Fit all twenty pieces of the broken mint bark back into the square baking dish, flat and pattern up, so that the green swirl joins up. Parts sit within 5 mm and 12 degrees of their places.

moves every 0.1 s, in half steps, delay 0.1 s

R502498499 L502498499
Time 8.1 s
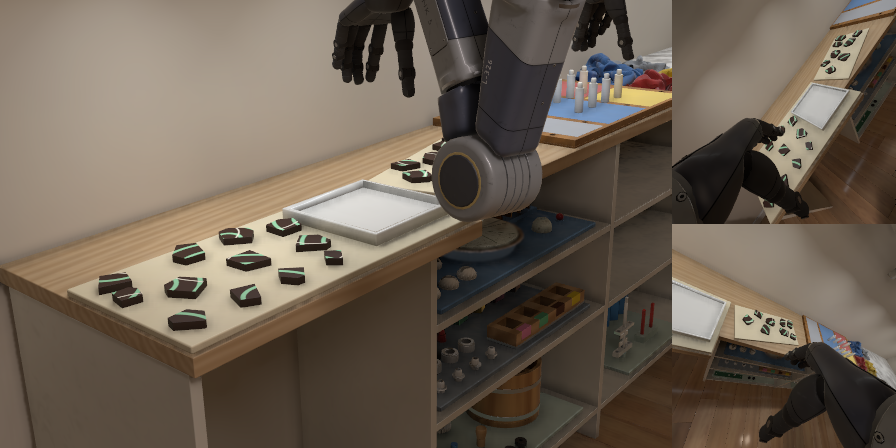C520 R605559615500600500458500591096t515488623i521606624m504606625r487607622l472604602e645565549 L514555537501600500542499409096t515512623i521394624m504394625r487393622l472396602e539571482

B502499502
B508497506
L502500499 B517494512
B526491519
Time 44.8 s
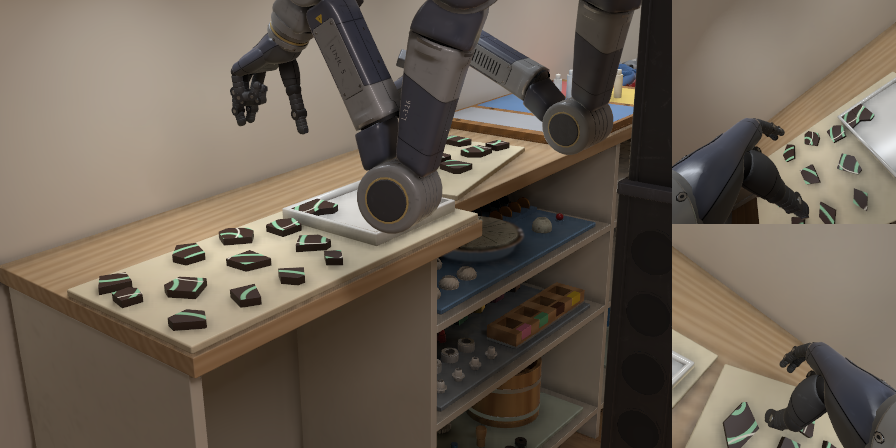C520 R530610689500600499429500570065t515506624i524587626m507587625r490540566l478539559e599591623 L474575572501600500575499434096t515512623i523394624m506394625r490460566l479461560e518591531

R552502577500504500500
R552502579502504499500m500501500
R552502577502506499500
R551502575501506502500
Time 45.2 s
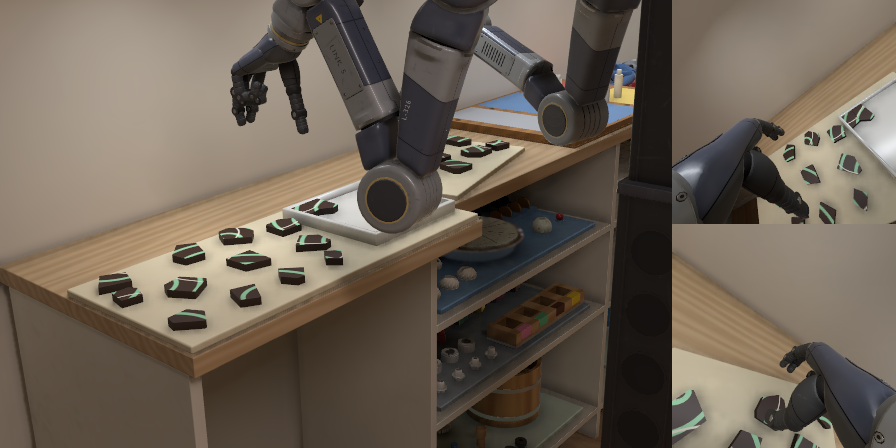C520 R541611707500600499431501573066t515506624i524587626m507587625r490540566l478539559e598589630 L474575572501600500575499434096t515512623i523394624m506394625r490460566l479461560e518591531

R551506575501504502500
R552508577500504500500e508482543
R551512575500506500500
R548516572503506500500
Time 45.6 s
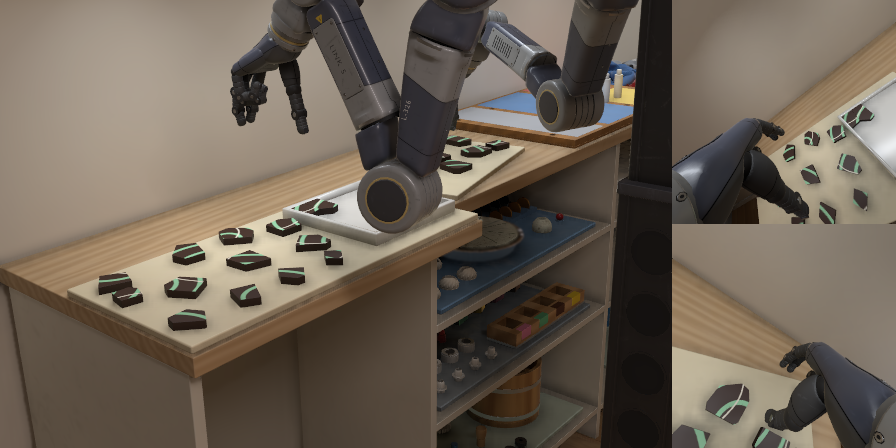C520 R552613724500600499434501575066t515506624i524587626m507587625r490540566l478539559e599585639 L474575572501600500575499434096t515512623i523394624m506394625r490460566l479461560e518591531

R543518563503504500500
R537518553500504500500
R529520541
R521520527
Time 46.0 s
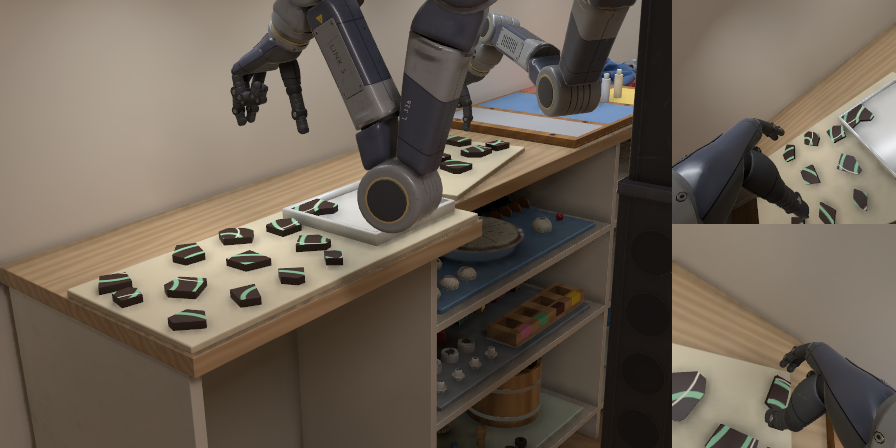C520 R560618737500600499436501577066t515506624i524587626m507587625r490540566l478539559e600581646 L474575572501600500575499434096t515512623i523394624m506394625r490460566l479461560e518591531

R513516515
R507510505
R502504499
hold
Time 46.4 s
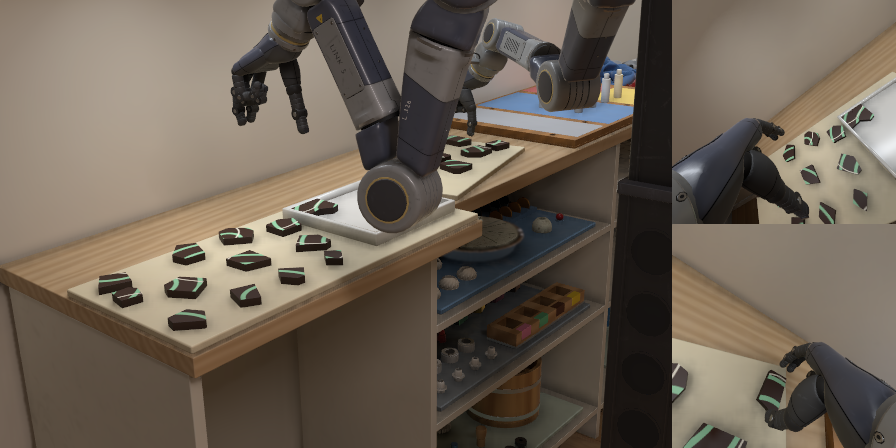C520 R562621739500600499436500577066t515506624i524587626m507587625r490540566l478539559e600580647 L474575572501600500575499434096t515512623i523394624m506394625r490460566l479461560e518591531

hold
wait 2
R499498496
hold
hold
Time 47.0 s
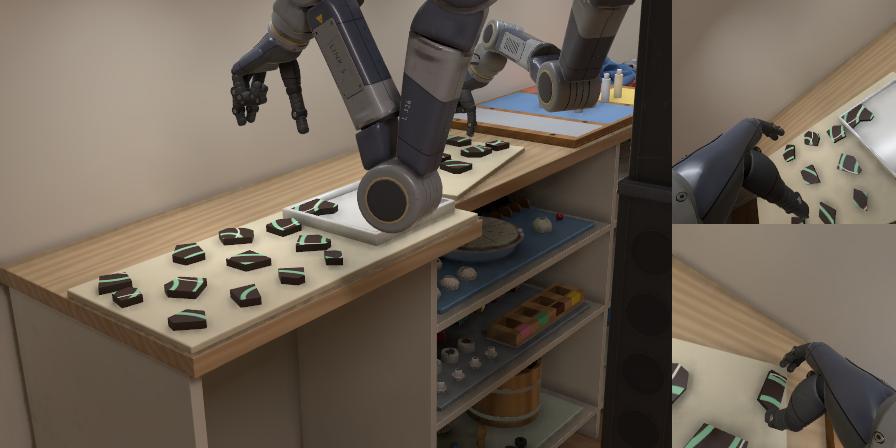C520 R562621739500600499436500577066t515506624i524587626m507587625r490540566l478539559e600580647 L474575572501600500575499434096t515512623i523394624m506394625r490460566l479461560e518591531

hold
R500504497503502500500
R500510497
R500514497
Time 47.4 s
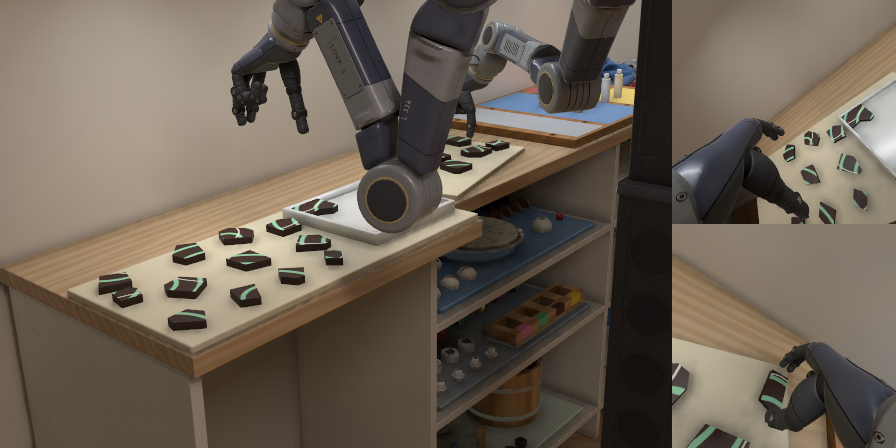C520 R562622739500600500437500577066t515506624i524587626m507587625r490540566l478539559e600581646 L474575572501600500575499434096t515512623i523394624m506394625r490460566l479461560e518591531

R500514497
R502514499
R502510499
hold
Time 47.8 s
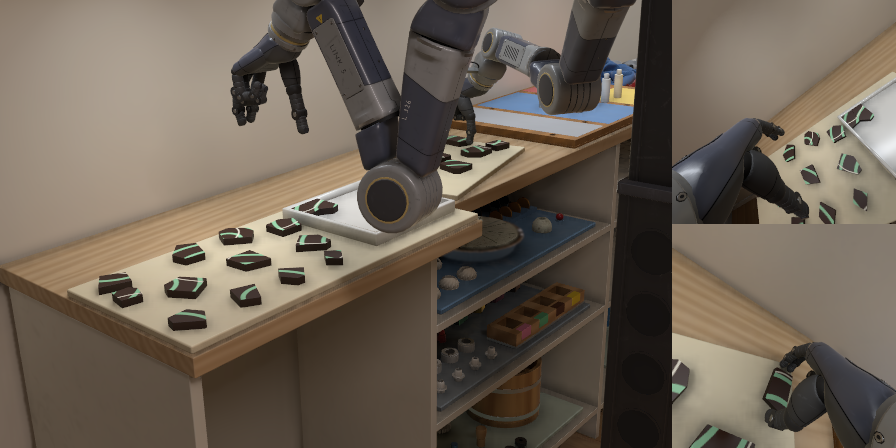C520 R562625739500600500437500577066t515506624i524587626m507587625r490540566l478539559e600581646 L474575572501600500575499434096t515512623i523394624m506394625r490460566l479461560e518591531

R502500499
R502498499t500505500i500496500m500496500
Rt500506500m500495500
Ri500495500m500495500
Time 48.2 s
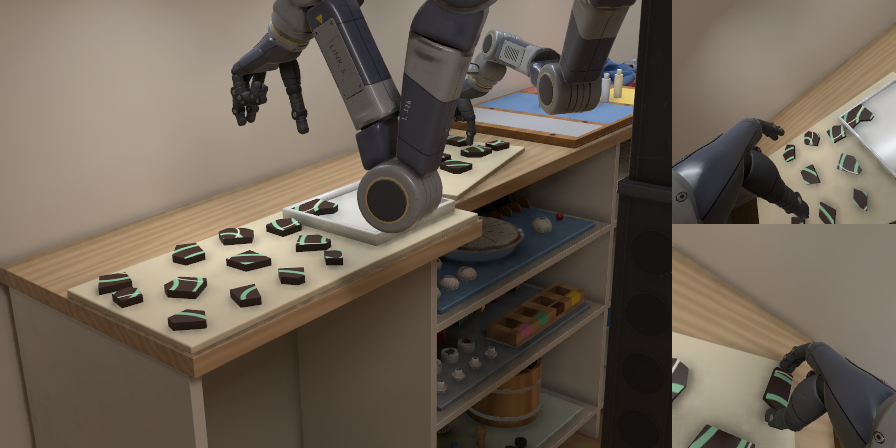C520 R562625739500600500437499577059t515510624i524584626m507584625r490540566l478539559e600581646 L474575572501600500575499434096t515512623i523394624m506394625r490460566l479461560e518591531

Rt500505500i500495500m500495500
Rt500499500i500495500m499500500
Ri500499500m500501500
Rt500505500i499499500m500498500
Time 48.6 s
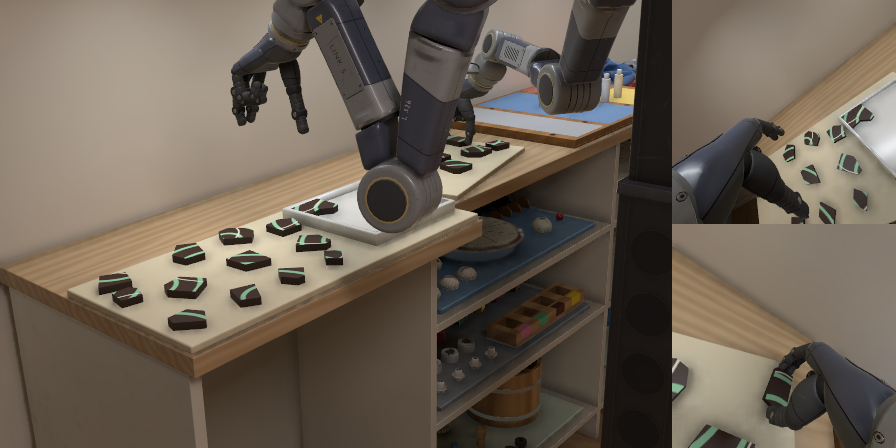C520 R562625739500600500437499577057t515510624i524581626m506583625r490540566l478539559e600581646 L474575572501600500575499434096t515512623i523394624m506394625r490460566l479461560e518591531

Rt500510500i499498500m500496500r500500497l501500497
hold
Ri500496499m500496499r500500497
Rm500495499r500500497l500500498
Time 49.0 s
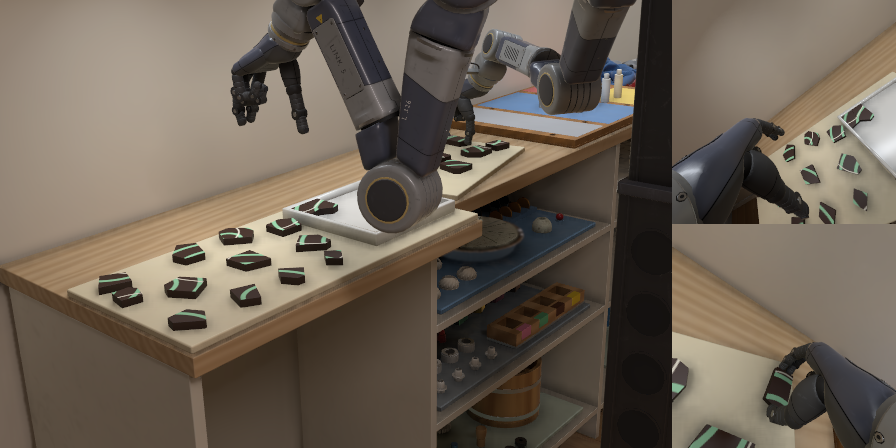C520 R562625739500600500437500577054t515512625i524581625m506582625r490540563l479539557e600581646 L474575572501600500575499434096t515512623i523394624m506394625r490460566l479461560e518591531

Rl500500498
R500492497r500500497l500501498
R498486494
R493476485i500497500r500501498l500501498
R486470475
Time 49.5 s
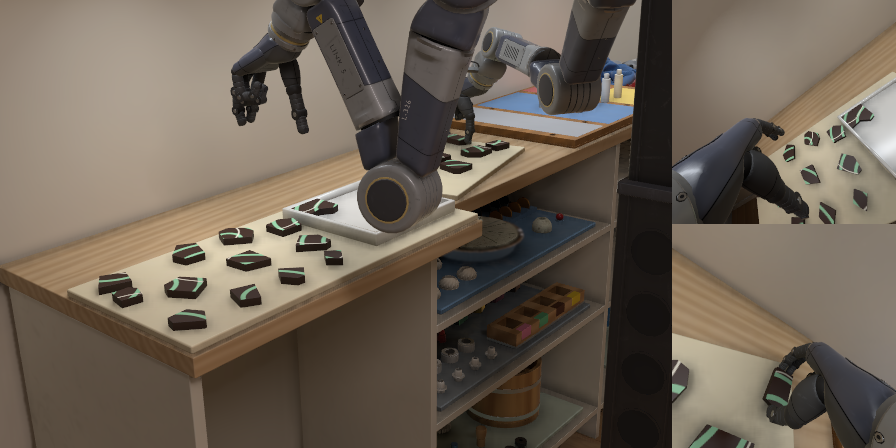C520 R561624738500600500437500577054t515512625i524581625m506582625r490540560l479540554e600582645 L474575572501600500575499434096t515512623i523394624m506394625r490460566l479461560e518591531

R478470458
R467472446r499501499l500501499
R460474434500498500500
R458476426
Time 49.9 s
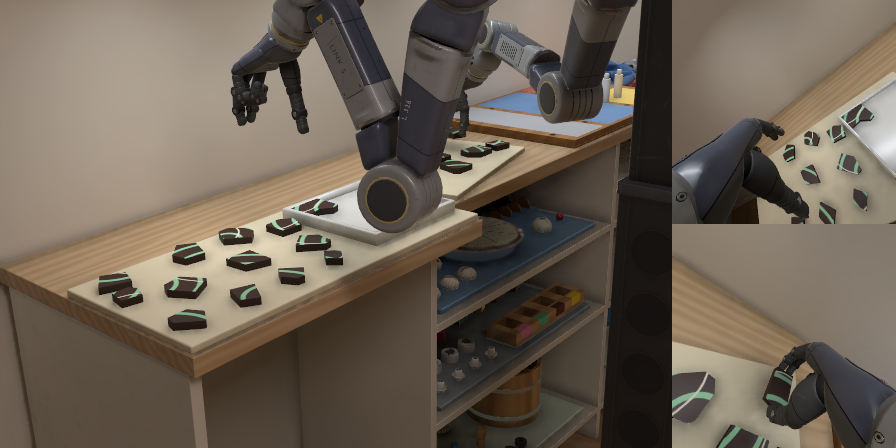C520 R555617729500600501437499577054t515512625i524581625m506582625r490541558l478541553e600585638 L474575572501600500575499434096t515512623i523394624m506394625r490460566l479461560e518591531

R457480421
R455482420499498498500
R454484418
R451488418498498501500
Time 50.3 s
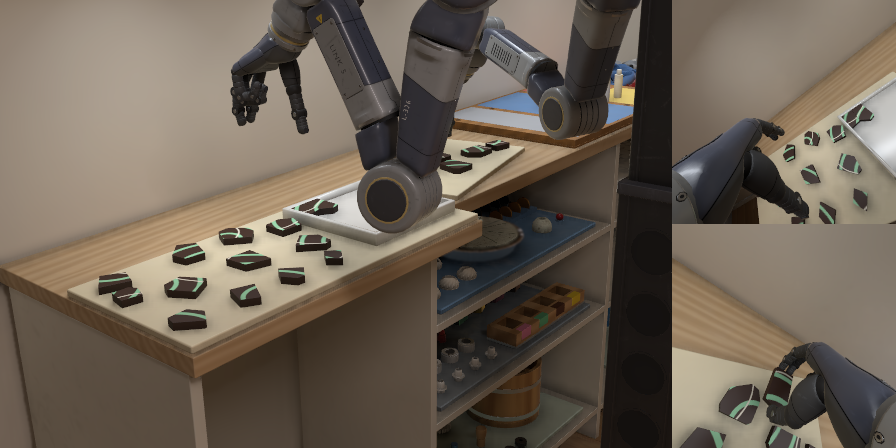C520 R545613711500600501436499577054t515512625i524581625m506582625r490541558l478541552e599590629 L474575572501600500575499434096t515512623i523394624m506394625r490460566l479461560e518591531

R453490420498498501500
R454490421
R454492421499498498500
R454494421
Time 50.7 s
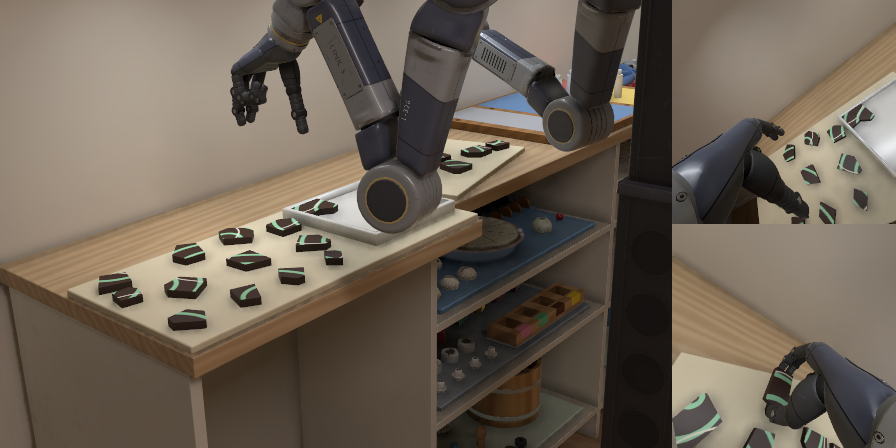C520 R534611694500600501435499576054t515512625i524581625m506582625r490541558l478541552e600592621 L474575572501600500575499434096t515512623i523394624m506394625r490460566l479461560e518591531

R450496419500498500500
R448498418
R448500418500498500500
R450500419
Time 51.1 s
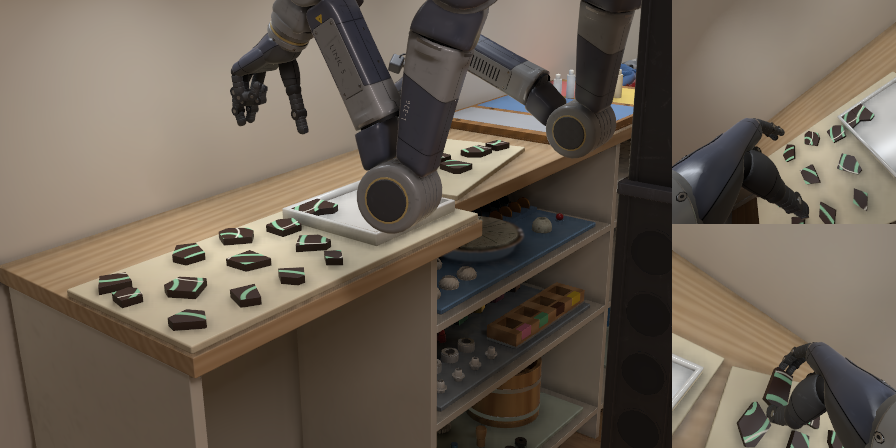C520 R523611676500600501434500575054t515512625i524581625m506582625r490541558l478541552e599592618 L474575572501600500575499434096t515512623i523394624m506394625r490460566l479461560e518591531

R454498418498498501500
R456498417
R456500417500498500500
R454504418499498498500
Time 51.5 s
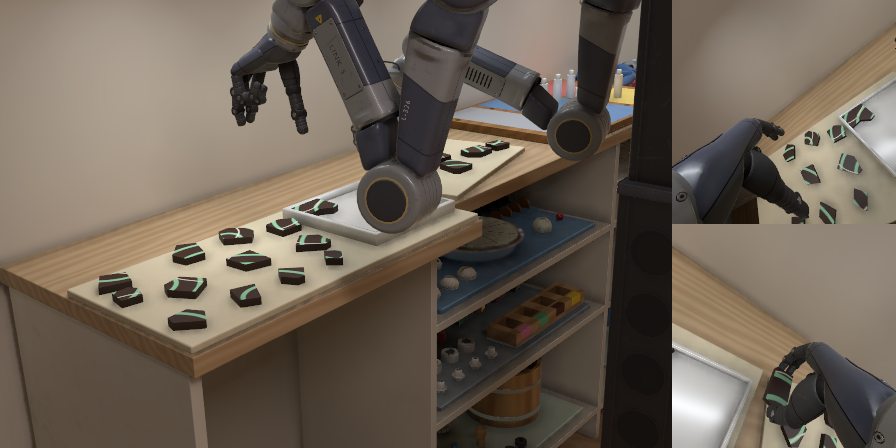C520 R512611658500600500433500574054t515512625i524581625m506582625r490541558l478541552e597592616 L474575572501600500575499434096t515512623i523394624m506394625r490460566l479461560e518591531

R454508421
R456512424500498500500
R462514430
R467516439498498501500
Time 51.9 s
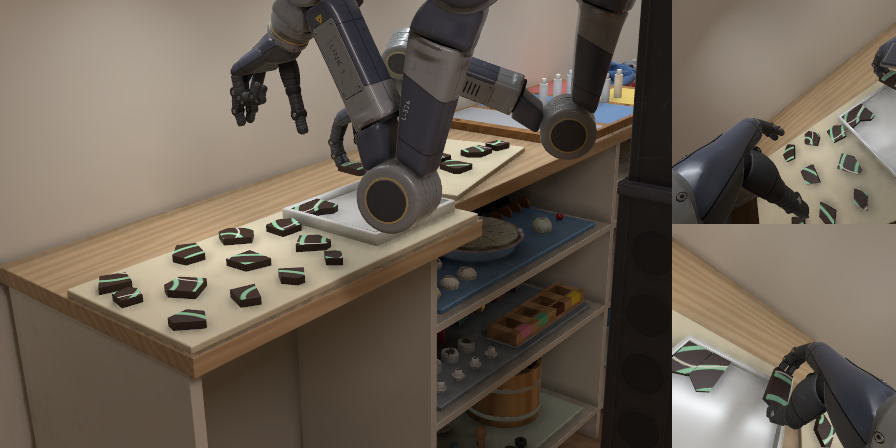C520 R502613641501600500432500574054t515512625i524581625m506582625r490541558l478541552e592591616 L474575572501600500575499434096t515512623i523394624m506394625r490460566l479461560e518591531

R474520451498498501500
R480520467
R487516482
R495514491
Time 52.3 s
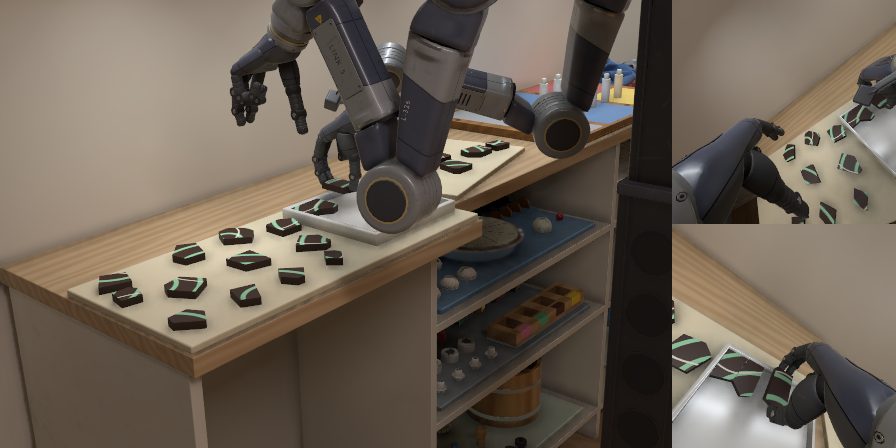C520 R496617631500600500432500573054t515512625i524581625m506582625r490541558l478541552e589590616 L474575571501600500575499434096t515512623i523394624m506394625r490460566l479461560e518591531

hold
hold
hold
hold
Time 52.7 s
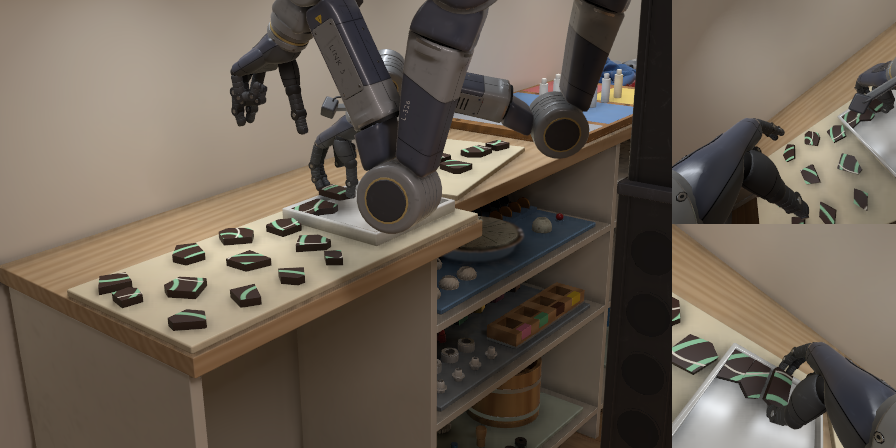C520 R495619631500600500432500573054t515512625i524581625m506582625r490541558l478541552e589591616 L474575572501600500575499434096t515512623i523394624m506394625r490460566l479461560e518591531

hold
R504500502
hold
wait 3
R502500499500498500500
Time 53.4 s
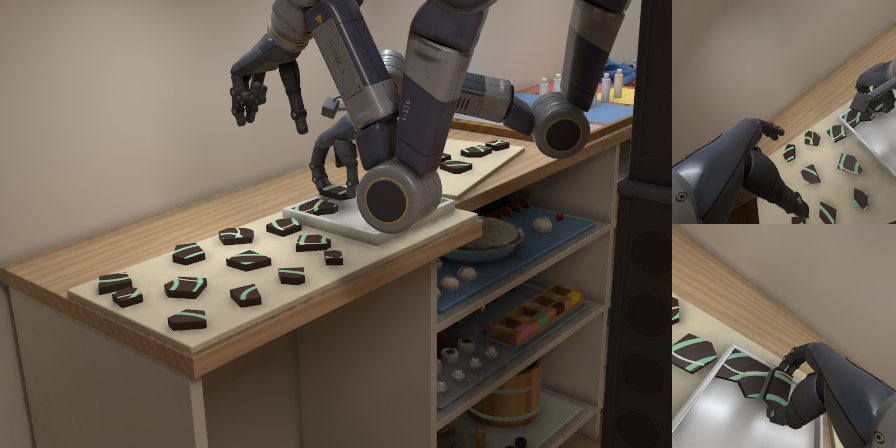C520 R495619631500600500432500573054t515512625i524581625m506582625r490541558l478541552e589591616 L474575572501600500575499434096t515512623i523394624m506394625r490460566l479461560e518591531

R503502500
R503504500
R503504500
R503504500
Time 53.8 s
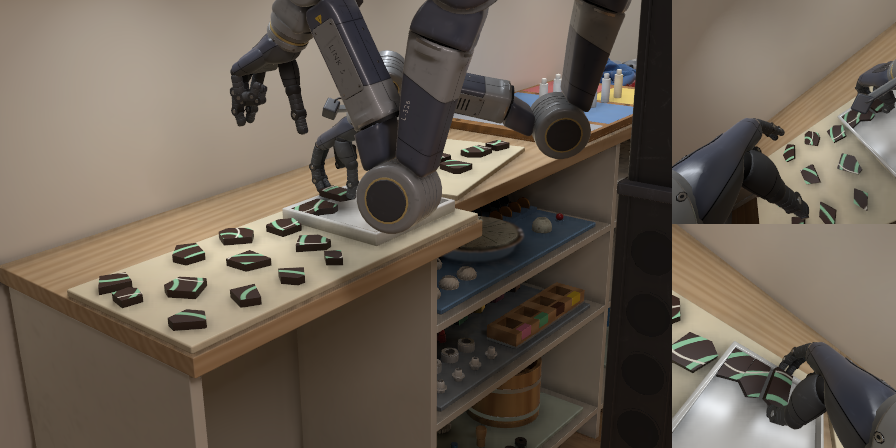C520 R495620631500600500431500572054t515512625i524581625m506582625r490541558l478541552e590591616 L474575572501600500575499434096t515512623i523394624m506394625r490460566l479461560e518591531

hold
R500500500
hold
R499498498
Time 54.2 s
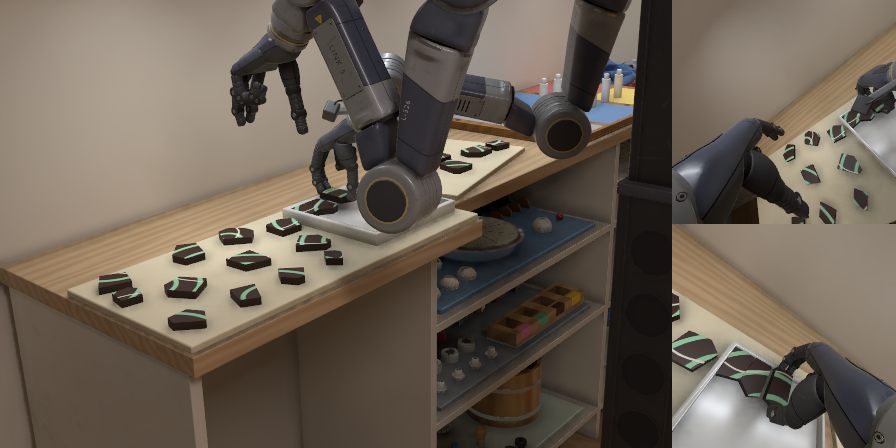C520 R495621631500600500431500572054t515512625i524581625m506582625r490541558l478541552e590591616 L474575572501600500575499434096t515512623i523394624m506394625r490460566l479461560e518591531

hold
R500500500
hold
R502498499
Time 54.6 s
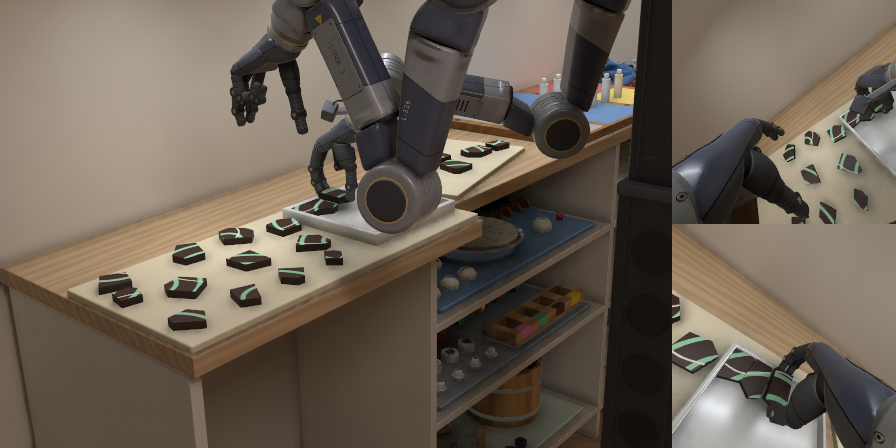C520 R495621631500600500431500572054t515512625i524581625m506582625r490541558l478541552e589591616 L474575572501600500575499434096t515512623i523394624m506394625r490460566l479461560e518591531

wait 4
R502500499
hold
R502498496
hold
R502498499t501506499i500498500m500497499r500501499
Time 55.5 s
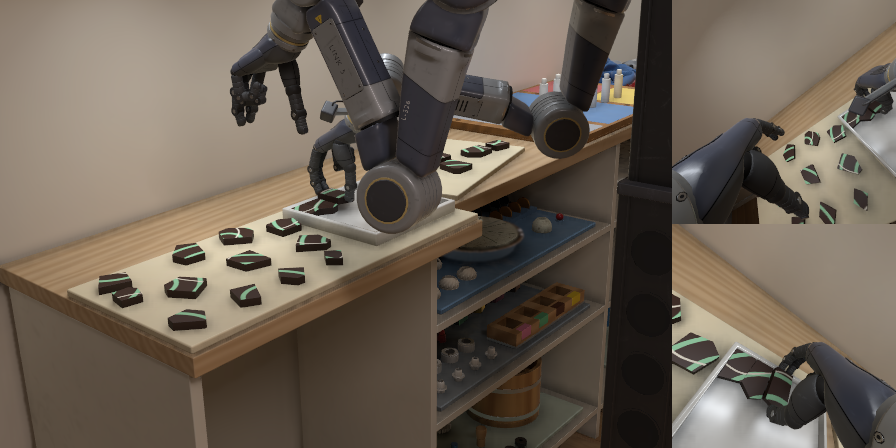C520 R495621630500600500431500572054t515512625i524581625m506582625r490541558l478541552e589591616 L474575572501600500575499434096t515512623i523394624m506394625r490460566l479461560e518591531

Rt500502500i500499500m500499500r500501500
Rt500499500i500501500m500501500r500499500
Rt500498500i500502500m500502500r500499500
Rt500497500i500504500m500504500
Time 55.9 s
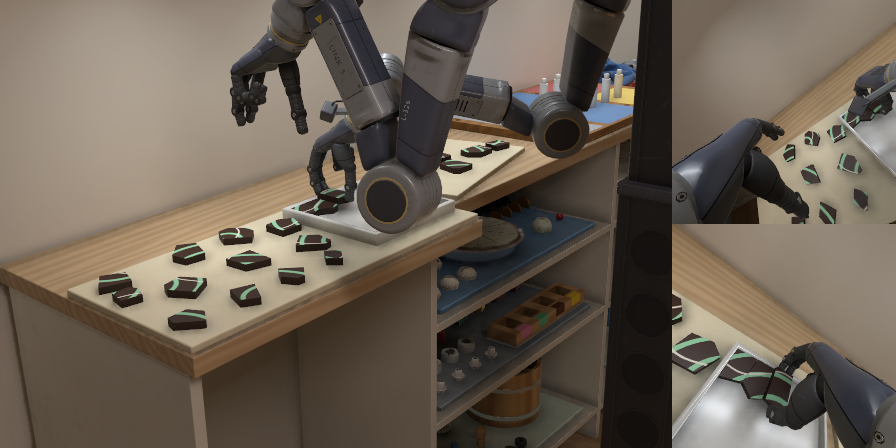C520 R494621631500600500431500572056t515511625i524581625m506583625r490541558l478541552e589591616 L474575572501600500575499434096t515512623i523394624m506394625r490460566l479461560e518591531

Rt500495500i500506500m500505500r500500502l500499501
hold
Rr500499506l501497503
Rl501499505
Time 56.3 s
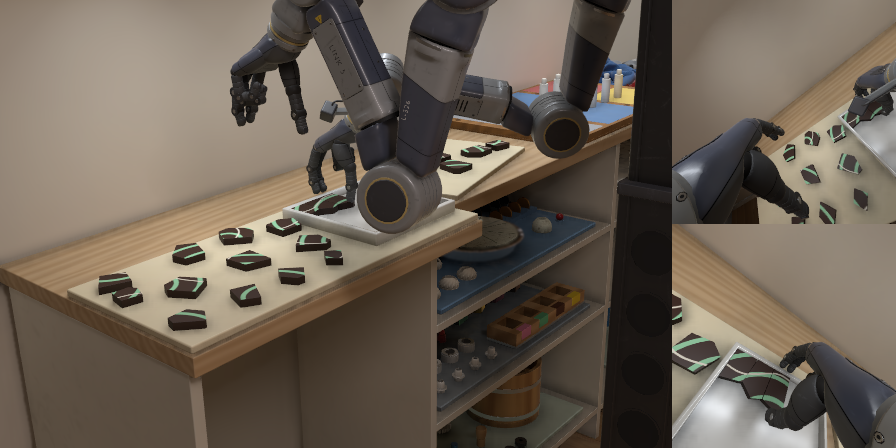C520 R494621631500600500431500572066t515506625i524587625m506588625r490541559l478540553e589590616 L474575572501600500575499434096t515512623i523394624m506394625r490460566l479461560e518591531

Rr500500504
Rr500500502
Rr500500502l500500502
hold
hold
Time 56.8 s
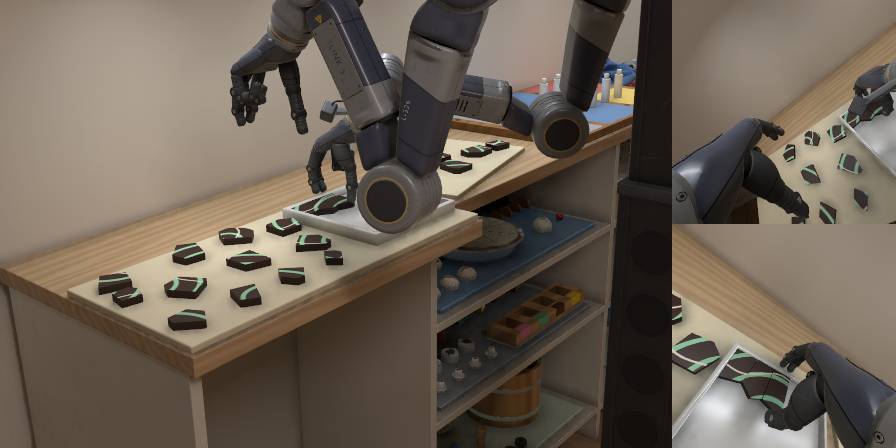C520 R494621631500600500431500572067t515506625i524588625m506588625r490540566l479539559e589591616 L474575572501600500575499434096t515512623i523394624m506394625r490460566l479461560e518591531

R504492502e498498510
R507484505
R516476515
R529472528
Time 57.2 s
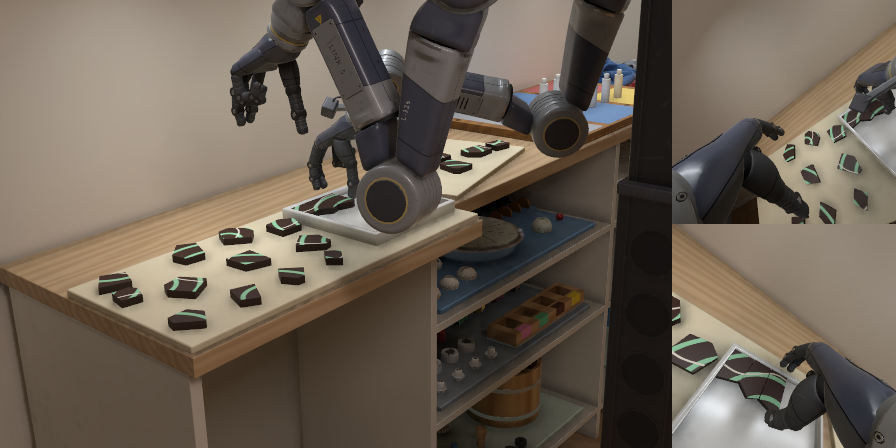C520 R496618632500600500431500572067t515506625i524588625m506588625r490540566l479539559e589590617 L474575572501600500575499434096t515512623i523394624m506394625r490460566l479461560e518591531

R543472542
R552472555i500499500
R559478566t500504500i500497500m500498500r500500499
R562484570t500502500i500498500r500500501
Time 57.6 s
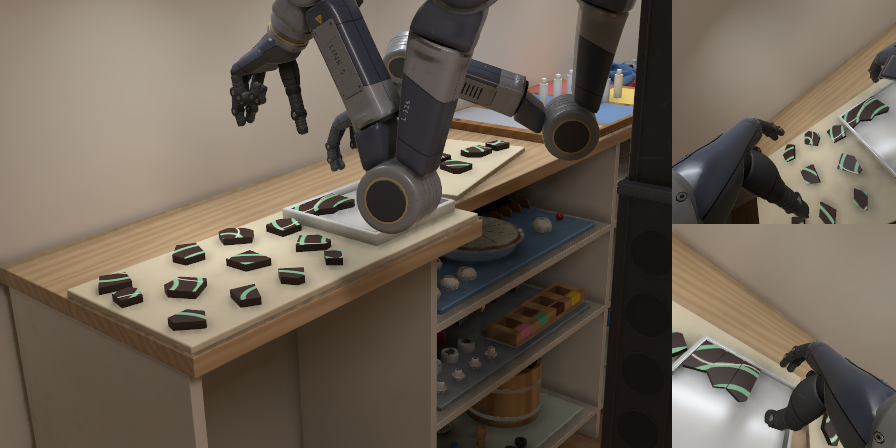C520 R507612644500600500431500572066t515506625i524587625m506588625r490540566l479539559e596592616 L474575572501600500575499434096t515512623i523394624m506394625r490460566l479461560e518591531

R562488570t500503500i500497500m500498500r501500500
R563490567i500499500m500498500r500500501
R564494569t500504500i500497500m500498500r500500499
R567496572503502500500t500502500i500499500m500498500r499500500
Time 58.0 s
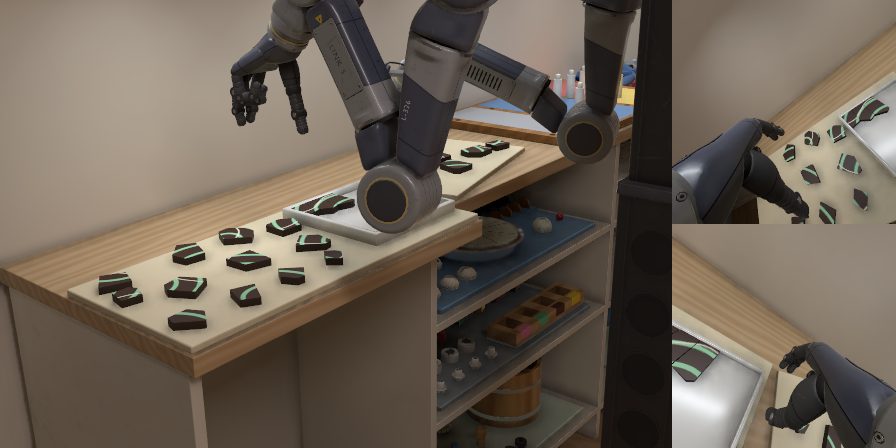C520 R520610659500600499431500572060t515510625i524584625m506585625r490540566l479539559e603593613 L474575572501600500575499434096t515512623i523394624m506394625r490460566l479461560e518591531

R567498572t500504500i500497500m500498500r500500499
R568498571t500501500i500499500m500498500r500500501
R567498572t500504500i500497500m500498500r500500499
R565500573t500499500i500499500m500499500r500500501
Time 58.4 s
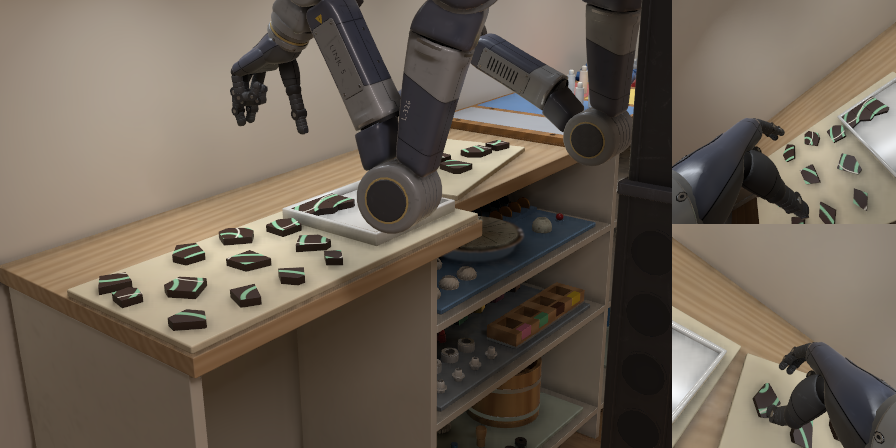C520 R535610675500600500431500573055t515512625i524582625m506583625r490540566l479539559e605594611 L474575572501600500575499434096t515512623i523394624m506394625r490460566l479461560e518591531

R564502572t500504500i500497500m500498500r500500499
R564502569t500499500i500499500m500499500r500500501
R564506569t500504500i500498500m500498500r500500499
R564510569500502500500t499500500i500500501m500499500r500500501
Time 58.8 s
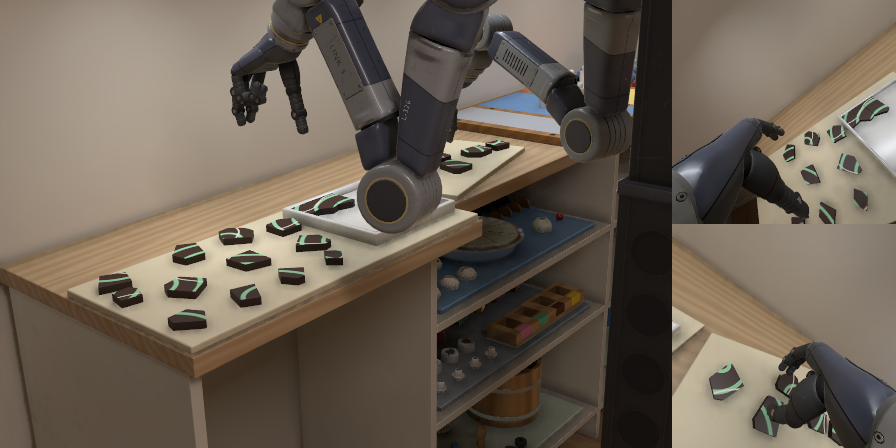C520 R549611691500600500431500573051t515514625i524580625m506581625r490540566l479539559e605593615 L474575572501600500575499434096t515512623i523394624m506394625r490460566l479461560e518591531

R564514569i500500501m500498500
R564514569t500499500i499500500
R560518564i500500499
R551520557
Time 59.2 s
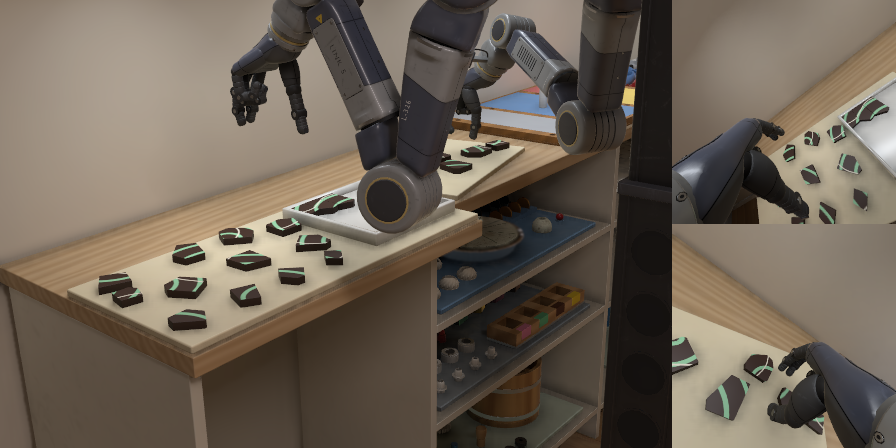C520 R563615707500600500432500573050t515514625i523579625m506579625r490540566l479539559e604592622 L474575572501600500575499434096t515512623i523394624m506394625r490460566l479461560e518591531

R540522544
R532524531
R519522516
R507514505
